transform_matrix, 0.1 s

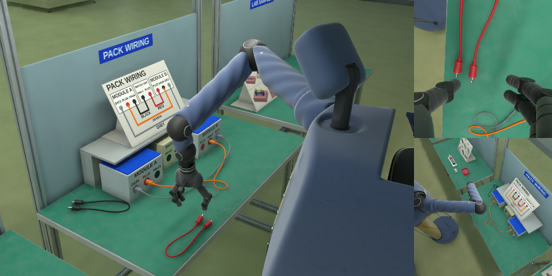R 593 -318 95, 0 -19 -98, 100 3 0, 80, tips 0 -52 177, 15 51 178, -15 50 178. Base. Camera -50 917 1124, 38 -80 -47, -90 -43 1
matrix: -0.033 0.999 0.002 0.593 0.982 0.033 -0.188 -0.318 -0.188 -0.004 -0.982 0.095; gripper: 0.080; thumb: 0.000 -0.052 0.177; index: 0.015 0.051 0.178; middle: -0.015 0.050 0.178
base: 0.000 0.000 0.000

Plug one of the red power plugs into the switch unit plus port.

matrix: 0.002 1.000 0.002 0.588 0.980 -0.002 -0.201 -0.295 -0.201 0.002 -0.980 0.078; thumb: 0.000 -0.051 0.176
base: 0.000 0.000 -0.001
